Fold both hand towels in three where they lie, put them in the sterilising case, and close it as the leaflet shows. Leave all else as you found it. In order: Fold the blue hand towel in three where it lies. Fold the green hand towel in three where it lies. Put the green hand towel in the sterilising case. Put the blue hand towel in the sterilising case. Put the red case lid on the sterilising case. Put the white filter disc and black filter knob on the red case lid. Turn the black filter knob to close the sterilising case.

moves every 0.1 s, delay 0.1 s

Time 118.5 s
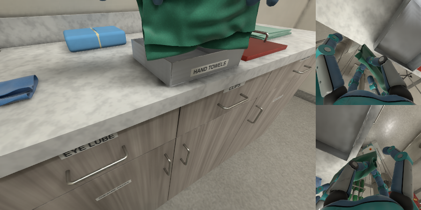C539 R531501317502600500527499404001t500497620i550500623m500511620r405500609e598459294 L496500316498600500473500596000t500503620i578500617m500489620r399500604e428448297 E500539

Li505500498
Li505500498
Ri508500500
Li504500498
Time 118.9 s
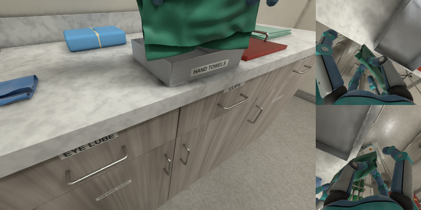C539 R531501317502600500527499404001t500497620i550500623m500511620r405500609e598459294 L496500316498600500473500596000t500503620i584500614m500489620r399500604e428448297 E500539

Ri513500498 Li504500498
Ri513500497 Li504500498
Ri513500497 Li504500498
Ri513500496 Li504500498
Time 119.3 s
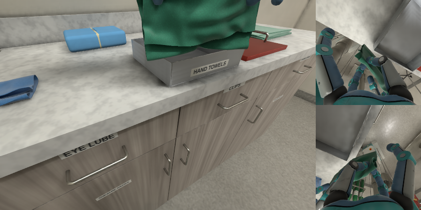C539 R531501317502600500527499404001t500497620i564500622m500511620r405500609e598459294 L496500316498600500473500596000t500503620i588500613m500489620r399500604e428448297 E500539

Ri513500495 Li504500498
Ri513500495 Li504500498
Ri510500496 Li504500498
Ri507500497 Li504500497
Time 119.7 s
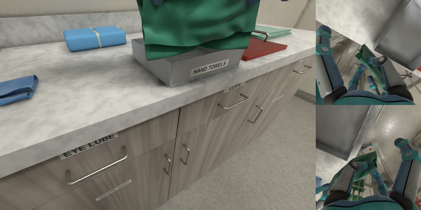C539 R531501317502600500527499404001t500497620i580500616m500511620r405500609e598459294 L496500316498600500473500596000t500503620i593500610m500489620r399500604e428448297 E500539

Ri506500497 Li504500497
Ri505500498 Li504500497
Ri505500498
R500498502500499500500i504500498 L501498501500499500500
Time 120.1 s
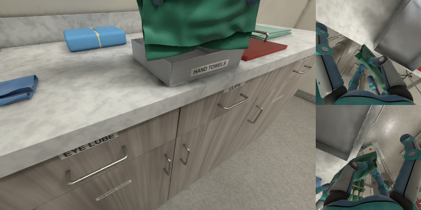C539 R531501317502600500527499404001t500497620i587500613m500511620r405500609e598459294 L496500316498600500473500596000t500503620i598500606m500489620r399500604e428448297 E500539

R503497515500494500500i504500498 L504497508500495500500
R505496529500490500500i504500498 L508496516500490500500
R506495536501488500500i504500498 L510496520500488500500
R506495536501487500500i504500498 L510496521500487500500
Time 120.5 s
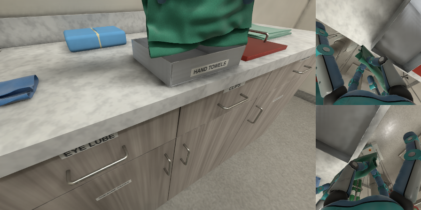C539 R532500326502600500537499407001t500497620i590500611m500511620r405500609e595459295 L498500321498600499463500593000t500503620i599500606m500489620r399500604e433448297 E500539

R506495535501486500500i504500498 L510495520500487500500
R506496536501486500500i504500497 L510496520501488500500
R505499535501487500500i504500497 L510499519501488500500
R504501533500487500500 L511501518501487500500
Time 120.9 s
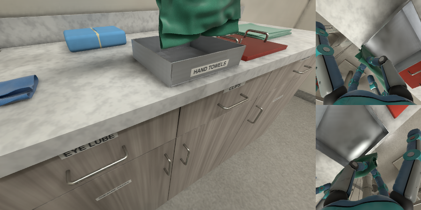C539 R535499343502600501555499417001t500497620i595500609m500511620r405500609e588459297 L503499330498600499446500584000t500503620i599500606m500489620r399500604e442449297 E500539

R504502531500487499500 L511502518501487500500
R504504529501488499500i501500499 L510504517500488500500
R502512518501492500500 L506513510500492500500
R500522507 L501522504
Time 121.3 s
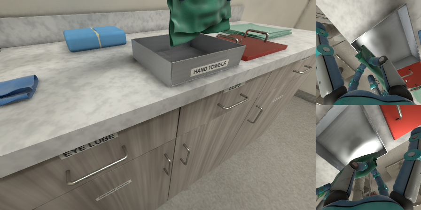C539 R536502356503600501569499428001t500497620i598500607m500511620r405500609e579460299 L507501338498600498431500573000t500503620i599500606m500489620r399500604e452452295 E500539

R500527501 L498527501
R499525501 L498525500
R499514500 L499515500
hold
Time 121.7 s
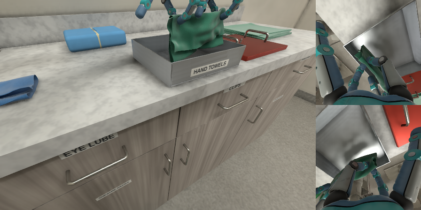C539 R536513357502600501570499429001t500497620i597500607m500511620r405500609e579465299 L507512339498600498431500572000t500503620i599500606m500489620r399500604e450458296 E500539

R500498498
hold
hold
hold
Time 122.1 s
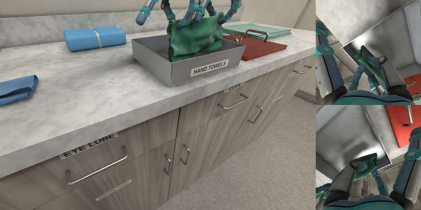C539 R536513357502600501570499429001t500497620i597500607m500511620r405500609e580465300 L507513339498600498431500572000t500503620i599500606m500489620r399500604e450458296 E500539

hold
hold
hold
hold
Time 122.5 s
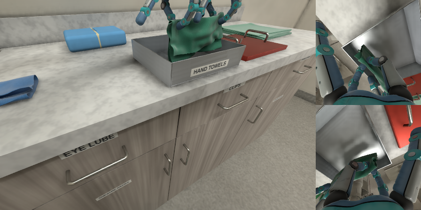C539 R536513357502600501570499429001t500497620i597500607m500511620r405500609e580465300 L507513339498600498431500572000t500503620i599500606m500489620r399500604e450458296 E500539

hold
hold
hold
hold
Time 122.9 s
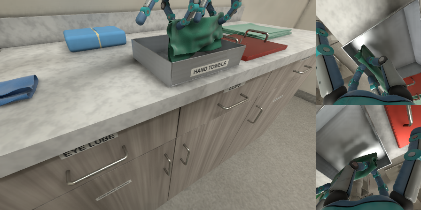C539 R536513357502600501570499429001t500497620i597500607m500511620r405500609e580465299 L507513339498600498431500572000t500503620i599500606m500489620r399500604e450458296 E500539

hold
hold
hold
hold
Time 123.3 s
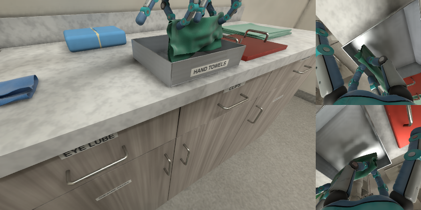C539 R536513357502600501570499429001t500497620i597500607m500511620r405500609e580465299 L507513339498600498431500572000t500503620i599500606m500489620r399500604e450458296 E500539

hold
hold
hold
hold
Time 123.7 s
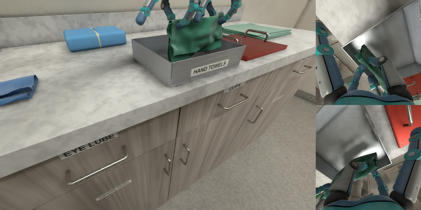C539 R536513357502600501570499429001t500497620i597500607m500511620r405500609e580465299 L507513339498600498431500572000t500503620i599500606m500489620r399500604e450458296 E500539

R498510503502500501500 L498510503502500501500
R496520507503500502500 L496520507503500502500
R494520509503500502500 L494519509503500502500
R493513511504500502500 L493513511504500502500
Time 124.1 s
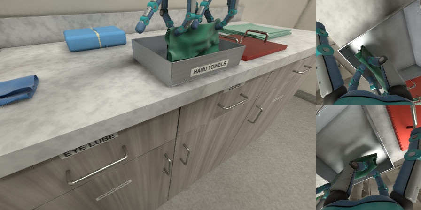C539 R535519360500600504570502429001t500497620i597500607m500511620r405500609e578469300 L505519341496600501431496572000t500503620i599500606m500489620r399500604e451461296 E500539

R492510511505500502500 L492510511505500502500
R493509511505500503500 L493509510505500502500
R493510511505500503500 L493510512505500503500
R492510513505500503500 L493510513505500504500
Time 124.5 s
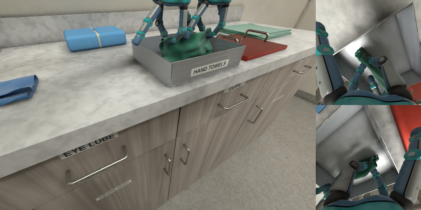C539 R531524365497599510570510429001t500497620i597500607m500511620r405500609e575471300 L502524347493599508431489572000t500503620i599500606m500489620r399500604e451464296 E500539

R491510513506500503500 L492510512506500504500
R491510513506500504500 L491510513506500503500
R489512517507500504500 L489512517507500504500
R488514520509500505500 L487514520508500505500
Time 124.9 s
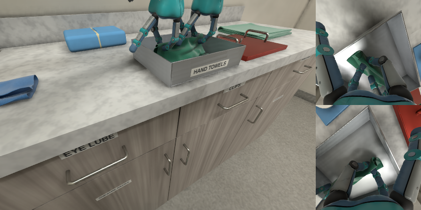C539 R527529372491598518569519430001t500497620i597500607m500511620r405500609e569475300 L498529353487598516432479570000t500503620i599500606m500489620r399500604e453467296 E500539

R489513516508500504500 L489513517508500504500
R493510511505500503500 L492509511506500503500
R496504505503500502500 L497504505
hold
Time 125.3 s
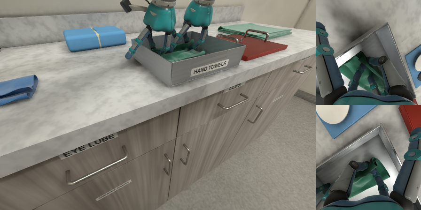C539 R523535378486595527568529432001t500497620i597500607m500511620r405500609e564478300 L494535360482595525434469568000t500503620i599500606m500489620r399500604e455470295 E500539

L500498499
hold
hold
hold
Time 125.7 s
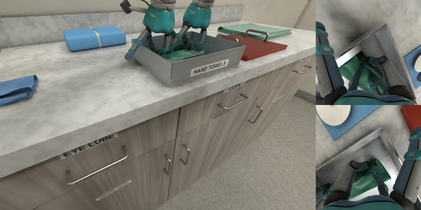C539 R523535379486595528567530433001t500497620i597500607m500511620r405500609e565478300 L494535360482595525434469568000t500503620i599500606m500489620r399500604e455470295 E500539

hold
R501498499
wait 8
Lt500507501m500491503
Lt500509500
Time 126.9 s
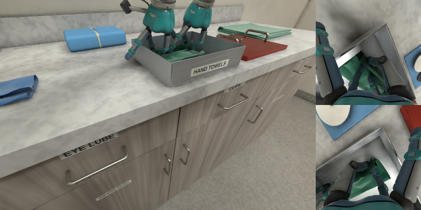C539 R523535379486595528567530433001t500497620i597500607m500511620r405500609e565478300 L494535360482595525434469568004t500504620i599500606m500487621r399500604e455470295 E500539

Lt500509501
R500498499 Lt500512502m500491502
Lt500514503m500493501
Lt500512502
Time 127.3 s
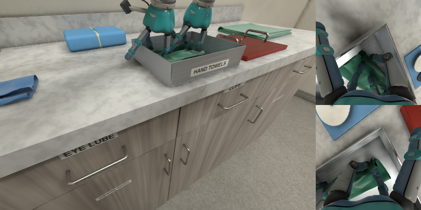C539 R523535379486595528567530433001t500497620i597500607m500511620r405500609e565478300 L494535360482595525434469568025t500517622i599500606m500478623r399500604e455470295 E500539

hold
hold
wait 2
Rt500496500m500509503
Rt500492500m500509502
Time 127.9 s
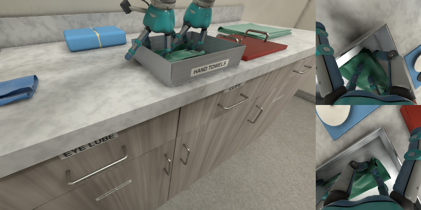C539 R523535379486595528567530433001t500497620i597500607m500511620r405500609e565478300 L494535360482595525434469568035t500524623i599500606m500475623r399500604e455470295 E500539

Rt500491500
Rt500489502m500509502
Rt500486503
Rt500487503m500505501
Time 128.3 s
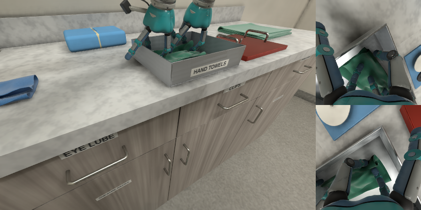C539 R523535379486595528567530433021t500486621i597500607m500521623r405500609e565478300 L494535360482595525434469568035t500524623i599500606m500475623r399500604e455470295 E500539

hold
hold
Rt500499500
hold
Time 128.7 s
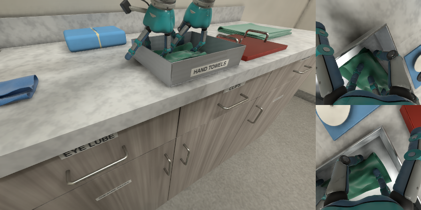C539 R523535379486595528567530433036t500475624i597500607m500525623r405500609e565478300 L494535360482595525434469568035t500524623i599500606m500475623r399500604e455470295 E500539

hold
R501480497499500499500 L501480497499500500500
R502463495498500498500 L503463494498500499500
R504458487495500497500 L504459486495500496500
R506464479491500495500 L505464479491500495500
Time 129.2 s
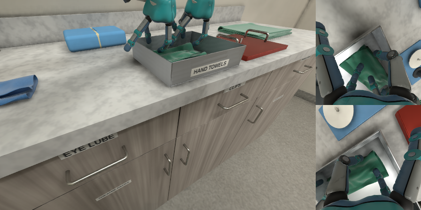C539 R524525377488596526568527432036t500475623i597500607m500525623r405500609e567471300 L495525359483596523433471569035t500524623i599500606m500475623r399500604e452463296 E500539

R507467478490500494500 L506467477490500494500
R507470479490500494500 L507470478490500494500
R504480485 L504480486
R501492494498500499500 L501493494498500499500
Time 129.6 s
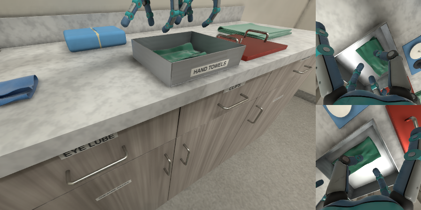C539 R527512368496599512570512429036t500475623i597500607m500525623r405500609e569464300 L497512350491599510431487572035t500524623i599500606m500475623r399500604e448456297 E500539

R501499499
hold
hold
hold
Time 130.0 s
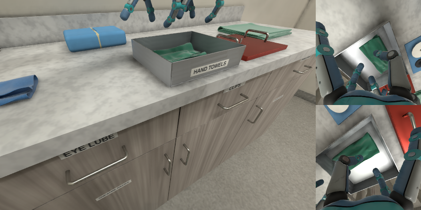C539 R527512368496599511570511429036t500475623i597500607m500525623r405500609e569464300 L497512349492599509431488572035t500524623i599500606m500475623r399500604e448456296 E500539

B500500503
B500500510
B500500523
B500501536
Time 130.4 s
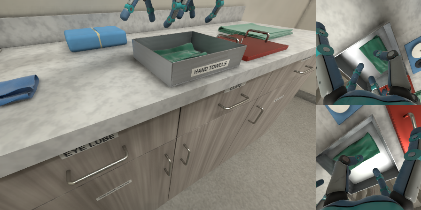C539 R527512368496599511570511429036t500475623i597500607m500525623r405500609e569464300 L497512349491599509431488572035t500524623i599500606m500475623r399500604e448456296 E500539

R498498498500499500500 L498498499 B500502545
B500503553
L499499500 B500505561
R499499501 B500507567
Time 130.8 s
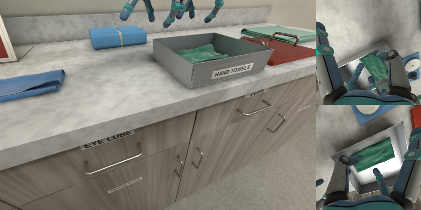C539 R527512368496599511570511430036t500475623i597500607m500525623r405500609e568464301 L497512349491599509431488572035t500524623i599500606m500475623r399500604e447456297 E500539

B500510570
B500513571
B500516569
B499519566
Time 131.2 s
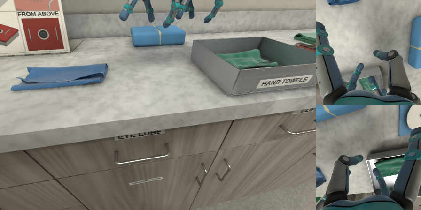C539 R527512368496599511570511430036t500475623i597500607m500525623r405500609e568464301 L497512349492599509431488572035t500524623i599500606m500475623r399500604e447456297 E500539

R499498499 B498522562
B497525560
L499498499 B497528556
B498530551
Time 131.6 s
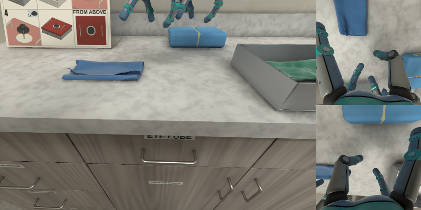C539 R527512368496599511570511430036t500475623i597500607m500525623r405500609e566464302 L497512349492599509431488572035t500524623i599500606m500475623r399500604e446456296 E500539

B498533545
B499535532
R503497498 L503498497 B500536528
R500497497 B501537516
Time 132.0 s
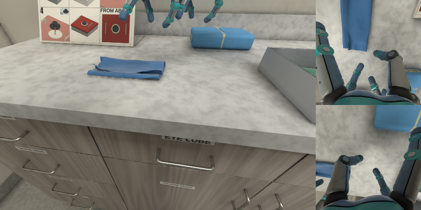C539 R527512368496599511570511430036t500475623i597500607m500525623r405500609e567464300 L497512349491599509431488572035t500524623i599500606m500475623r399500604e446456296 E500539

hold
R502499499 L501498499
hold
hold
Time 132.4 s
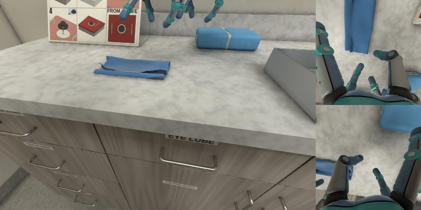C539 R527512368496599511570511430036t500475623i597500607m500525623r405500609e568464300 L497512349491599509431488572035t500524623i599500606m500475623r399500604e447456296 E500539

hold
R501498498
hold
hold
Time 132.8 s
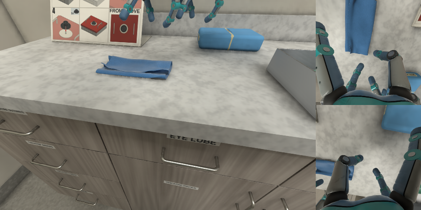C539 R527512368496599511570511430036t500475623i597500607m500525623r405500609e568464300 L497511349492599509431488572035t500524623i599500606m500475623r399500604e447456297 E500539

hold
R492500493499505499500 L490500499499505499500 B500500500
R483501487497510499500 L479501498497510499500
R474500481496511499500 L470500498497511499500
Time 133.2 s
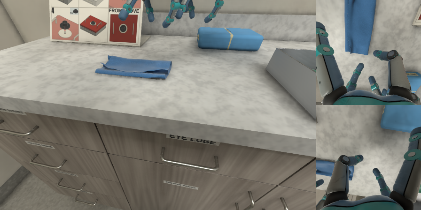C539 R524513366497599510567510426036t500475623i597500607m500525623r405500609e566464300 L494512349492599508435489575036t500524623i599500606m500475623r399500604e441456298 E500539

R485502486496514498500 L480502499496514499500
R489505487496514498500 L484503501496514499500
R482501484496513499500 L477501498496512498500
R475499483496511499500 L470500497497511498500
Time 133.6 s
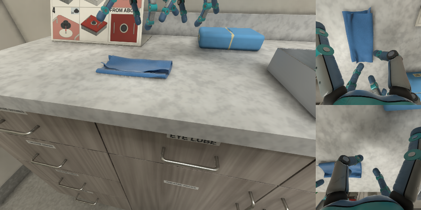C539 R518514359501600504550503414036t500475623i597500607m500525623r405500609e561465300 L485513349496600504451495587036t500524623i599500606m500475623r399500604e431457298 E500539

R476502485496511499500 L472503499497511499500
R481508488498513499500 L478507503497513500500
R483511490500515499500 L482510506499514500500
R482511489500515500500 L484511507500515500500
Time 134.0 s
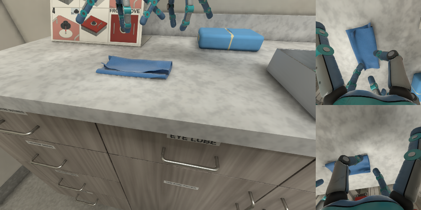C539 R508517354503600500533499406036t500475623i597500607m500525623r405500609e555466299 L474516350498600500468499595036t500524623i599500606m500475623r399500604e423459299 E500539

R483511488500515500500 L484511507500515500500
R484512489501515500500 L485512507500515500500
R484511490501514500500 L485511507500514500500
R489506493500508500500 L490506504500509500500
